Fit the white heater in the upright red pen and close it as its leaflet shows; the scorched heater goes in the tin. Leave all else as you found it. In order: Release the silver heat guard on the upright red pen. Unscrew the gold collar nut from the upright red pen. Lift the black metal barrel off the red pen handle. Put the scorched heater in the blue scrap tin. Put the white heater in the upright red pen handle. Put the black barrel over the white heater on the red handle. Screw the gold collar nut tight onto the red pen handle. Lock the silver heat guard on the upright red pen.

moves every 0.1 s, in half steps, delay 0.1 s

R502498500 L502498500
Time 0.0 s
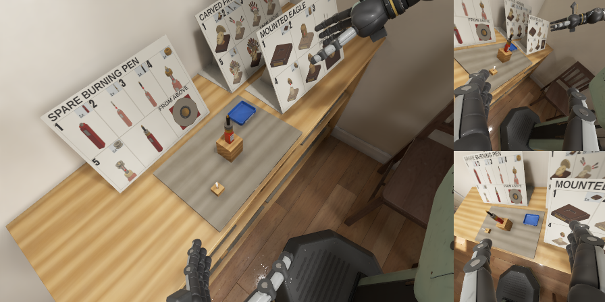C558 R555601393428568513535519592126t500425645i523574647m500574647r477574647e679529372 L501608266530540586590457488126t500576645i523426647m500426647r477426647e523528158

B503502494
B509506479
B516510463
L496502499 B519513455
B518512460
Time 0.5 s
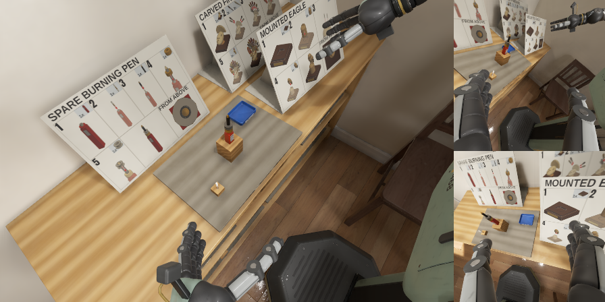C558 R560601397429568519542519589126t500425645i523574647m500574647r477574647e681529368 L497607274537540584589458481126t500576645i523426647m500426647r477426647e513528164

B511507475
hold
hold
hold
hold
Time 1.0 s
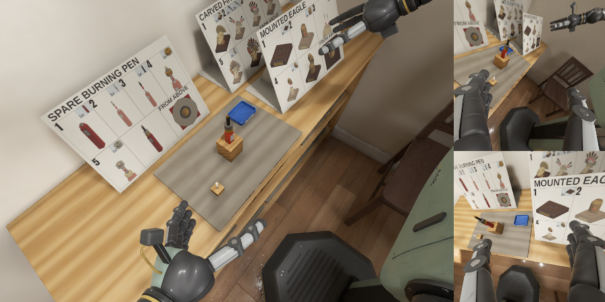C558 R564601399430568523547519586126t500425645i523574647m500574647r477574647e683529361 L493607281542540581587458476126t500576645i523426647m500426647r477426647e500528172

hold
hold
hold
hold
hold
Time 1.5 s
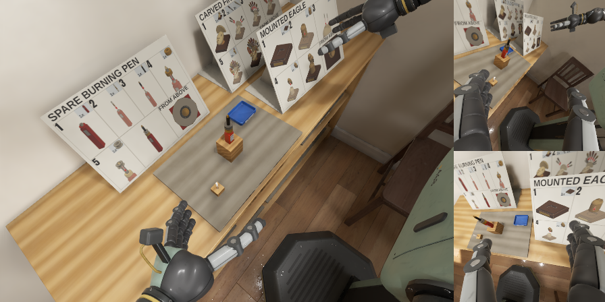C558 R563601399431568523547519586126t500425645i523574647m500574647r477574647e683529362 L492608281542540581587457476126t500576645i523426647m500426647r477426647e499528172

hold
hold
hold
hold
hold
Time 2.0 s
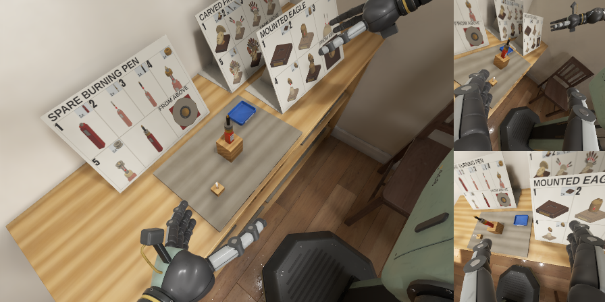C558 R563601399431568523547519586126t500425645i523574647m500574647r477574647e683529362 L493608281542540581587457476126t500576645i523426647m500426647r477426647e499528172

Re499494506 Le494496501
hold
Re497494509 Le490496502
hold
Re497492509 Le490494502
L502500498
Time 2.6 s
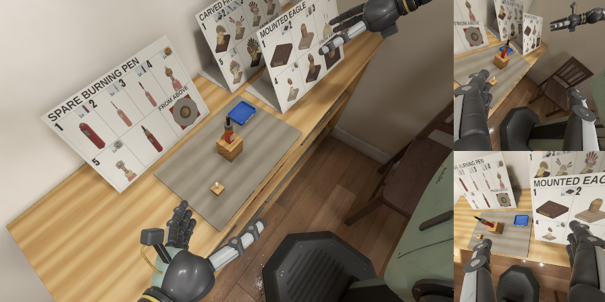C558 R563601399431568523547519586126t500425645i523574647m500574647r477574647e683527363 L493608281542540581587457476126t500576645i523426647m500426647r477426647e498527172

Re498490511 Le488492502
Re496490511 Le486492502
R502500498e496488511 Le487492504
Re498492511 Le486488511
Re498490511 Le481468530
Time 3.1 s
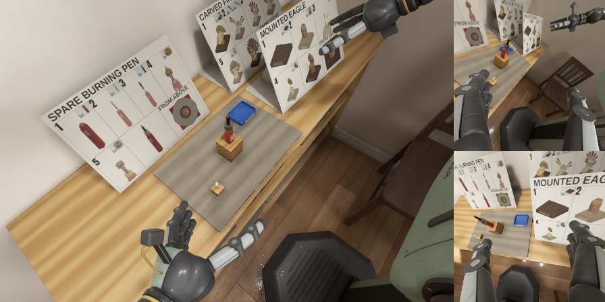C558 R563601399431568523547519586126t500425645i523574647m500574647r477574647e683525365 L493608281542540581587457476126t500576645i523426647m500426647r477426647e495525172

Re498490511 Le474452549
Re498492512 L502500500e470450560
Re498494512 Le468454564
Re498496512 Le468460564
Re498494512 Le468466564
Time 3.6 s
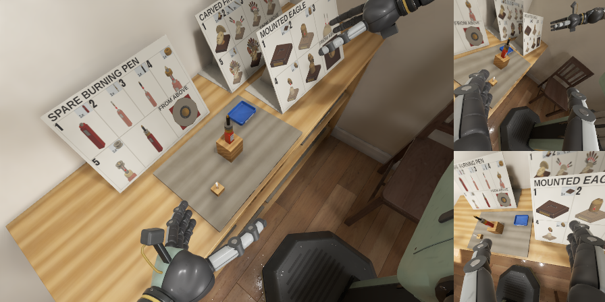C558 R563601399431568523547519586126t500425645i523574647m500574647r477574647e682522368 L493608281542540581587457476126t500576645i523426647m500426647r477426647e488513185

Re498492511 Le470472564
Re498492511 Le472478562
R502498498e498492511 Le472482560
Re498492511 Le473486557
Re498494511 Le476492553
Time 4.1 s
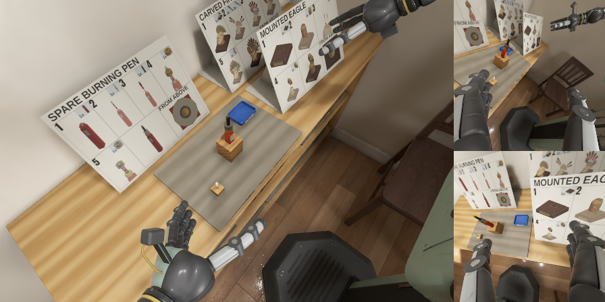C558 R563601399431568523547519586126t500425645i523574647m500574647r477574647e682520371 L493608281542540581587457476126t500576645i523426647m500426647r477426647e480506203

Re498494511 Le478494548
R502498498 Le479496544
Le483498541
Re497498509 Le484500537
Le487502533
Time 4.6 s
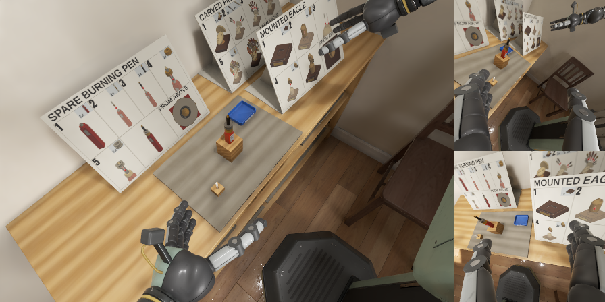C558 R563601399431568523547519586126t500425645i523574647m500574647r477574647e681518373 L493608281542540581587457476126t500576645i523426647m500426647r477426647e475504216

Le489502528
Le490502524
L502498498
Le494502513
L502498498
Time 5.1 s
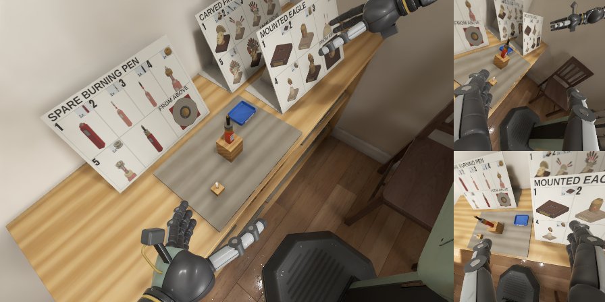C558 R563601399431568523547519586126t500425645i523574647m500574647r477574647e681517374 L493608281542540581587457476126t500576645i523426647m500426647r477426647e472504223

hold
R502498498
hold
hold
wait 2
L502498498498500498500
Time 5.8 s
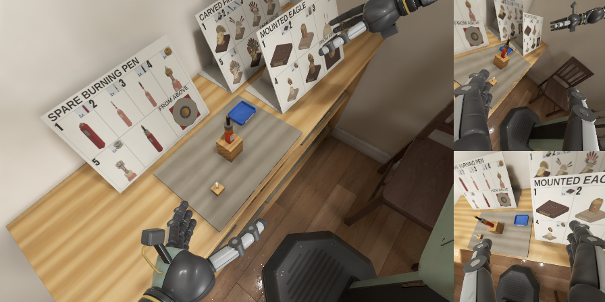C558 R563601399431568523547519586126t500425645i523574647m500574647r477574647e681517374 L493608281542540581587457476126t500576645i523426647m500426647r477426647e471504224

L500496498495498495500
L500496498492494491500
L497496496489492486500e506492489
L495494495487492482500
L495492495484490478500e511484482
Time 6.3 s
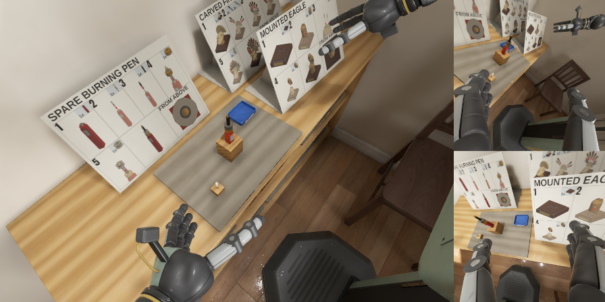C558 R563601399431568523547519586126t500425645i523574647m500574647r477574647e681517374 L492607281542542580584448483126t500576645i523426647m500426647r477426647e472503223

L495492495482486477500e514482477
L495490495479482473500e516480477
L493490493477482469500e518480477
L493488493474480466500e522478474
L491488493472476464500e524478472
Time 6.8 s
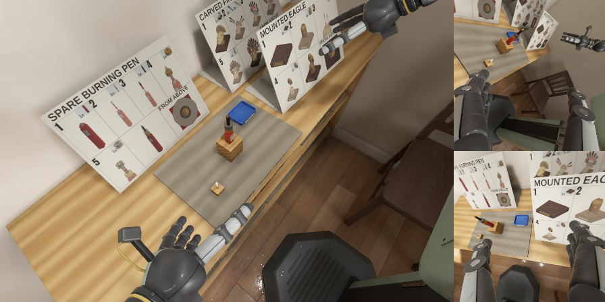C558 R563601399431568523547519586126t500425645i523574647m500574647r477574647e681517375 L490605280542547578568427507126t500576645i523426647m500426647r477426647e477498217

L490486491471474462500e525478469
L492486489469472461500e527478467
L492484489467468459500e530478464
L492482489466466457500e530480464
L492482487468464457500e530484464
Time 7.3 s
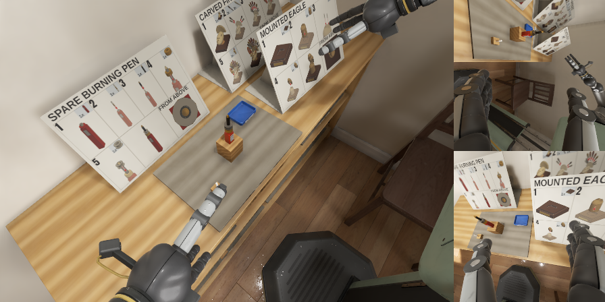C558 R563601399431568523547519586126t500425645i523574647m500574647r477574647e681517374 L487602278540554574530416545126t500576645i523426647m500426647r477426647e484491208

L490482488468462457500e530486462
L492482487466462455500e532488460
L491482485466460457500e532490462
L491480485468458457500e534492462
L495480485469458459500e532494462
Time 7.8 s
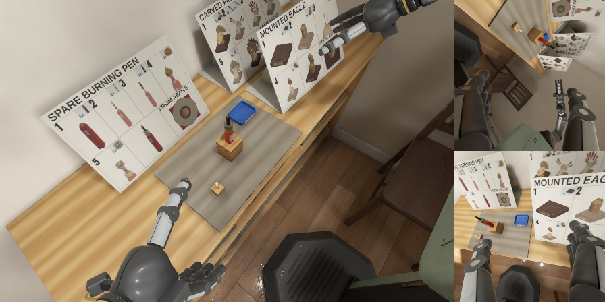C558 R563601399431568523547519586126t500425645i523574647m500574647r477574647e681517375 L484597274537561570475434571126t500576645i523426647m500426647r477426647e493488197

L495480485471458458500e530496462
L495480485471458460500e529500465
L497482484473460462500e529502467
L498482486476460464500e527504467
L498482486476462466500e525506469
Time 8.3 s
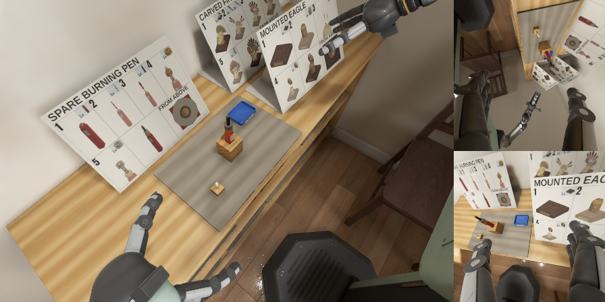C558 R563601399431568523547519586126t500425645i523574647m500574647r477574647e681517375 L483592270534566567429471564126t500576645i523426647m500426647r477426647e502487187

L498484486478464467500e524506472
L500484486481466469500e520506474
L500486488481468473500e518506477
L500488490484472476500e517506479
L500488490486474480500e515506483
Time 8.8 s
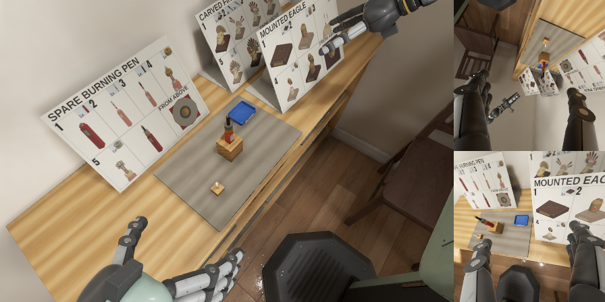C558 R563601399431568523547519586126t500425645i523574647m500574647r477574647e681517375 L482589267532570564408506539126t500576645i523426647m500426647r477426647e508488179

L501490492489478482500e512506486
L501492492491484485500e508506488
L501494494492488489500e505504491
L501494496495490493500
hold
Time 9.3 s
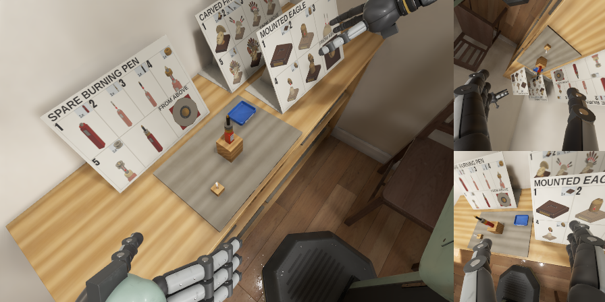C558 R563601399431568523547519586126t500425645i523574647m500574647r477574647e681517375 L482586265531571563405522521126t500576645i523426647m500426647r477426647e512490175

hold
hold
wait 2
L503498495
hold
hold
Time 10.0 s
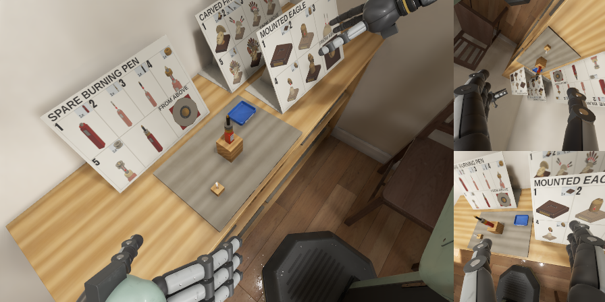C558 R563601399431568523547519586126t500425645i523574647m500574647r477574647e681517375 L482586265530571563405523520126t500576645i523426647m500426647r477426647e512490175

hold
hold
L500500500500498498500
L496502501499494496500
L490502502501488492500e490516488
L482504503500484488500e485526482
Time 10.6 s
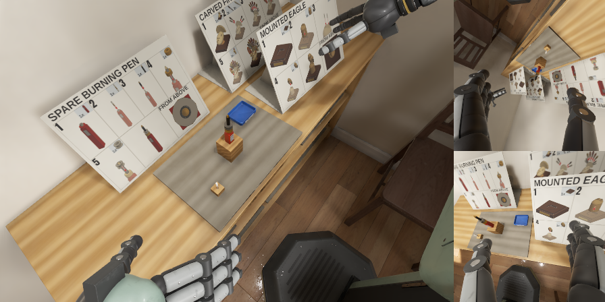C558 R563601399431568523547519586126t500425645i523574647m500574647r477574647e681517375 L481587265530571564405525517126t500576645i523426647m500426647r477426647e512490175

L476508504499478484500e480534479
L475512506498472478500e476542478
L471514509498468474500e474548476
L467518512499466468500e467558475
L464522514498462464500e464568478
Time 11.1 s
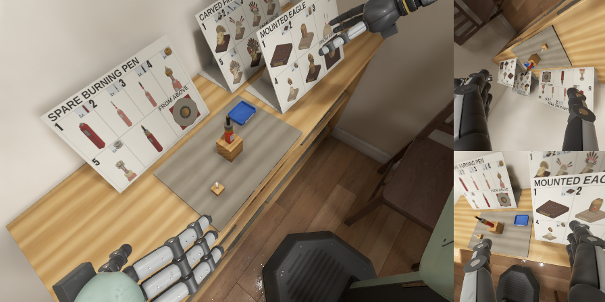C558 R563601399431568523547519586126t500425645i523574647m500574647r477574647e681517375 L474590268527566570411544493126t500576645i523426647m500426647r477426647e506500169

L463526519497458458500e464574478
L463532522496458454500e460582482
L466534528496458452500e460586489
L469540534495456446500e459590495
L474542537494458442500e460596501
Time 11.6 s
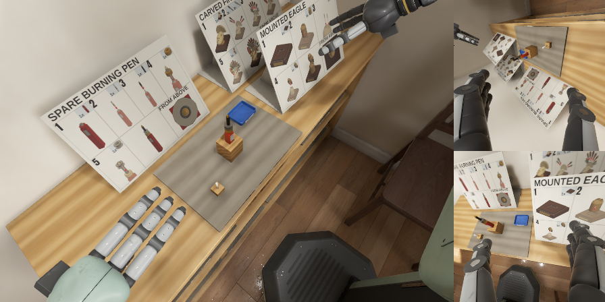C558 R563601399431568523547519586126t500425645i523574647m500574647r477574647e681517375 L464598275525557578447576462126t500576645i523426647m500426647r477426647e496521164

L479546542494460438500e461600507
L484548549491460437500
L491550556489462435500
L498548559489466435500
L504548562489470435500
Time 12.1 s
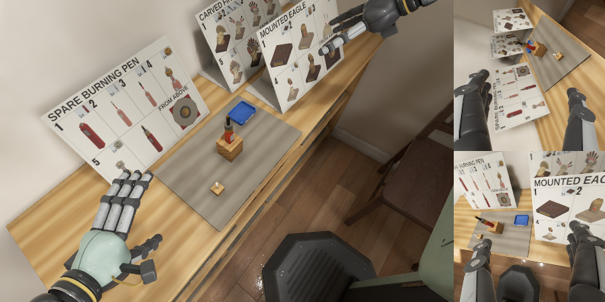C558 R563601399431568523547519586126t500425645i523574647m500574647r477574647e681517375 L459611288527549583515583447126t500576645i523426647m500426647r477426647e485548167

L511546565485472438500e472586547
L518542568484476440500e476576551
L524538567484480444500e479572554
L529536566485482446500e483568556
L531530562483484450500
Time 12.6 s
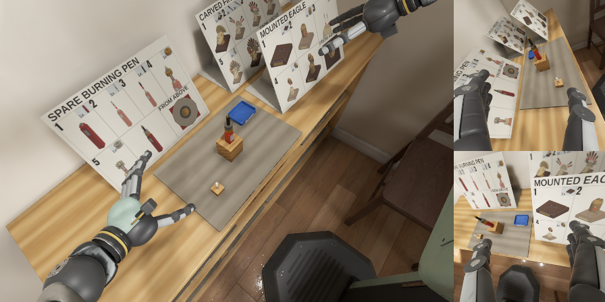C558 R563601399431568523547519586126t500425645i523574647m500574647r477574647e681517375 L463624307534543584568550447126t500576645i523426647m500426647r477426647e477572180

L532524559484486454500
L531520554485490460500
L530516544488492466500
L529512538489494471500
L523510529490496479500
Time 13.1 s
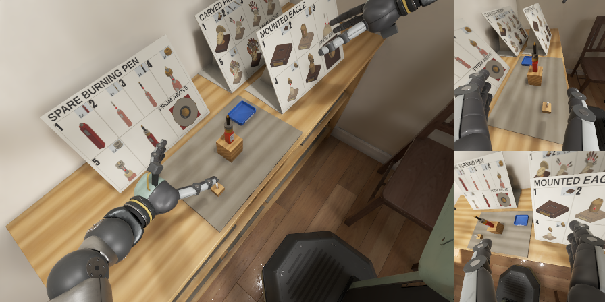C558 R563601399431568523547519586126t500425645i523574647m500574647r477574647e681517374 L471630322542539582586511450126t500576645i523426647m500426647r477426647e475586194

L518506521493496485500
L512502512494498491500
hold
L502500500
hold
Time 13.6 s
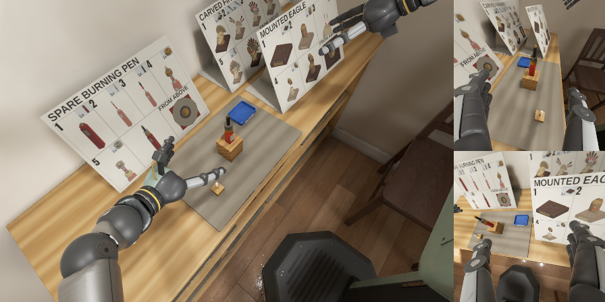C558 R563601399431568523547519586126t500425645i523574647m500574647r477574647e681517374 L474631326544539580588500452126t500576645i523426647m500426647r477426647e475590200

hold
hold
R502494498 L502492498e498492500
R502480498e498484502 L502478498e498478500
R502464498e498468502 L500464498e498466500
R502452498e500458500 L500452498e498458500
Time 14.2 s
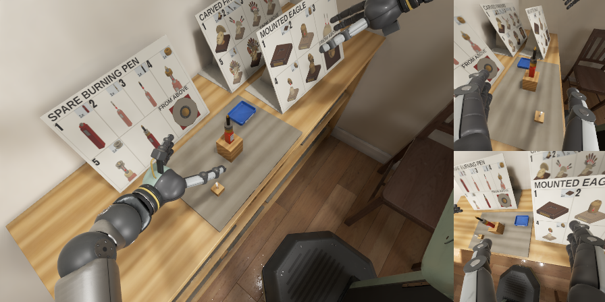C558 R563598399431568523547519586126t500425645i523574647m500574647r477574647e681515374 L474628326544539581588500452126t500576645i523426647m500426647r477426647e474588199

R502448498e500456498 L502448498e498458500
R502454498e500460500 L502454498e500460500
R502460498e499464504 L502460498e500462502
R502464498e499466506 L502464500e501462504
R502474500e497472509 L502474500e501466504
